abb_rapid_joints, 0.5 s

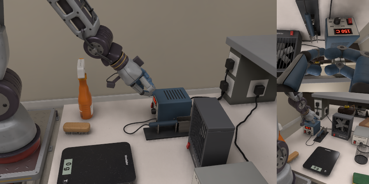R joints -10 4 144 30 -11 -112, 769 56 154, 66 2 -75, -1 100 2, 0, tips 0 0 147, 18 11 108, -18 11 108, -18 -11 108. Torso joints 341. Camera 608 -649 567, 14 86 -50, 99 -16 1
MoveAbsJ [-9.9,4.3,144.2,29.8,-11.3,-111.7], vmax, fine, tool0;
g_MoveTo 0.0;
Set_thumb [0.2,-0.4,147.0];
Set_index [18.4,11.2,108.0];
Set_middle [-18.4,11.3,108.1];
Set_ring [-18.4,-11.3,108.2];
Set_torso [341.2];

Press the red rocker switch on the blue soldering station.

MoveAbsJ [0.8,1.5,144.5,-5.3,-9.8,-85.4], vmax, fine, tool0;
g_MoveTo 0.5;
Set_index [18.4,11.5,108.2];
Set_middle [-18.4,11.4,108.1];
Set_ring [-18.4,-11.4,108.1];
